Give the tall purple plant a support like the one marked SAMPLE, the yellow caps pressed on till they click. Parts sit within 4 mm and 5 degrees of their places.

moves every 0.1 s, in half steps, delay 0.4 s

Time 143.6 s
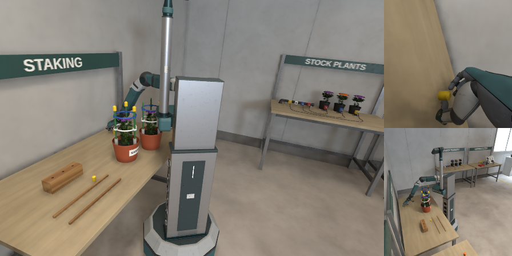C522 R354682643500591542400500499018t517524606i517571607m506543574e430561599

hold
Ri501495500
Ri500495500
Rt500501500i500495500
Rt500502500i500495500
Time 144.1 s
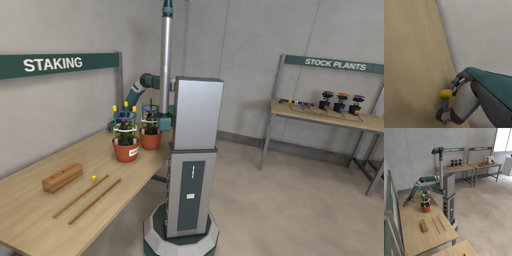C522 R354683644500590543400500499014t517526606i517568608m506543573e430564599

Rt500503500i500499500
Rt500499500
Rt501503498i501496498m500501500
Rt501507497i502492496m500500497
Rt501509496i502490495m500500497
Rt500506498i501493497m500500497
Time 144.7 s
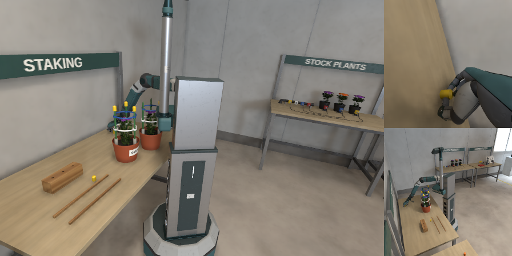C522 R354683644500591543400500499008t517530607i518562608m506543573e430564599

Rt500504499i500494498m500500497
Rt500503499i500495499m500500497
Ri501495498m500500497
R501494501m500500497
R503466503497502500500m500500497
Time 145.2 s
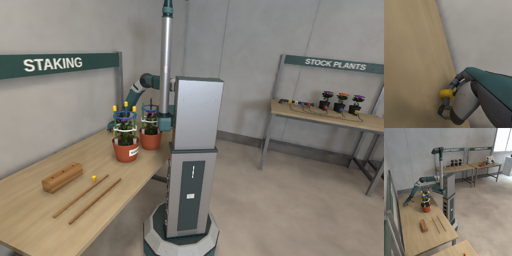C522 R354683644500591543400500499006t518531606i518561607m507544570e430564599

R510436504496506501500
R528424512491514506500i501494497m500501498
R545424518487524510500
R555428522486528511500t500504498i501493497
R558434522484530510500t500505497i501492496
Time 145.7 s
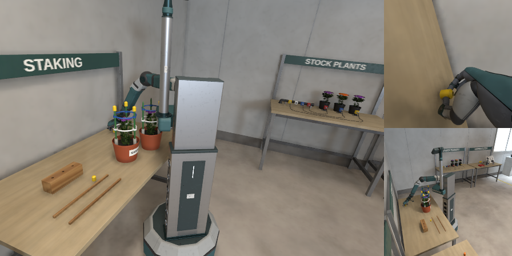C522 R355678644500591542400500501006t518532606i518561608m507544565e430561599

R558438522483530511500t500506497i502491496
R559440524484530512500t500507497i502490495
R560442525484530512500t500508496i502489494
R559442524484532512500
R559440524484532512500
